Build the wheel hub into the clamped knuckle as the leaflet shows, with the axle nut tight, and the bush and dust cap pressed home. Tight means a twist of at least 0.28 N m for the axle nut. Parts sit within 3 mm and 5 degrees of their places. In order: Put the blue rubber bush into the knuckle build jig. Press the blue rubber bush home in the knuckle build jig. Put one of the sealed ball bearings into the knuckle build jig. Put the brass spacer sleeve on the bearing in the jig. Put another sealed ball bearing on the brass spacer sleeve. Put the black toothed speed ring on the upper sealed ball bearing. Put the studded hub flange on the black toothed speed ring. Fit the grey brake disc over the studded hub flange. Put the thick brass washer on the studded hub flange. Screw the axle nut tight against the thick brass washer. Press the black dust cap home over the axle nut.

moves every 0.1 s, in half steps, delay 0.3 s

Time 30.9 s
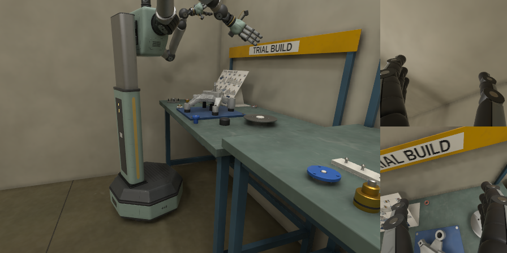C516 R587471580580555525522512403126t500425645i523574647m500574647r477574647e473407517 L542401718593477527494565576126t500576645i523426647m500426647r477426647e456490738

L472556567428494498500
L471560563428494496500
L472564557428494496500
L470568552428492496500
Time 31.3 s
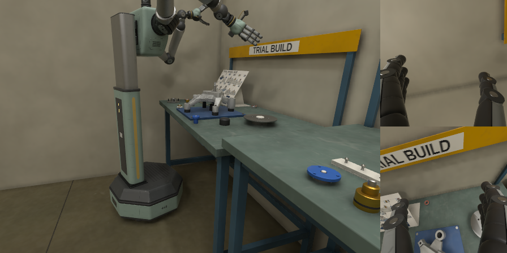C516 R587471580580555525522512403126t500425645i523574647m500574647r477574647e473407517 L537412733592494538493595531126t500576645i523426647m500426647r477426647e454495734

L469574548428490496500
L469578546428488496500
L470578540428488494500
L469582536428486492500
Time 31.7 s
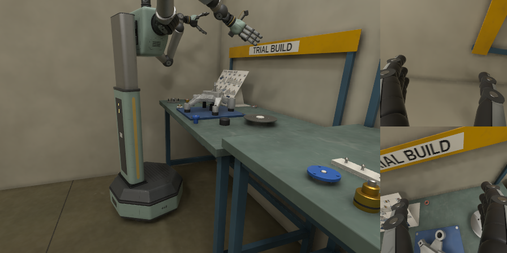C516 R587471580580555525522512403126t500425645i523574647m500574647r477574647e473407517 L531428745590514541496597477126t500576645i523426647m500426647r477426647e450500734

L468584530430486494500
L466586528430484494500
L466588526434480495500e465530493
L464594525438478495500e456532496
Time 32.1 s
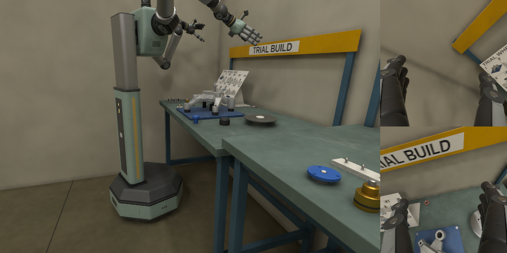C516 R587471580580555525522512403126t500425645i523574647m500574647r477574647e473407517 L525447753588531537504571430126t500576645i523426647m500426647r477426647e445507731

L462596523442478496500e456536486
L465598517446478498500e462538470
L470600514446478498500e469536459
L476600513452480497500e478532455
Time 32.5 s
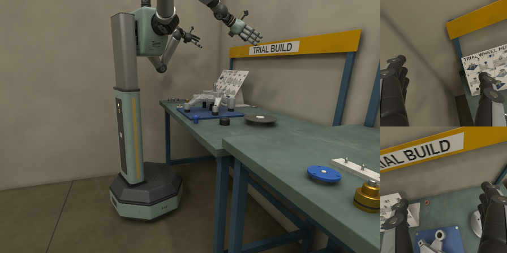C516 R587471580580555525522512403126t500425645i523574647m500574647r477574647e473407517 L518467758584544532519531407126t500576645i523426647m500426647r477426647e436514728

L485594508474490498500e498530427
L491588505492496501500e520526400
L496566499e530512405
L496544499
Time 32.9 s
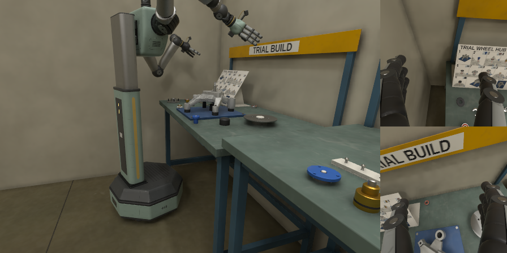C516 R587471580580555525522512403126t500425645i523574647m500574647r477574647e473407517 L513489760581552527531500405126t500576645i523426647m500426647r477426647e432522715

L496520501
hold
hold
hold
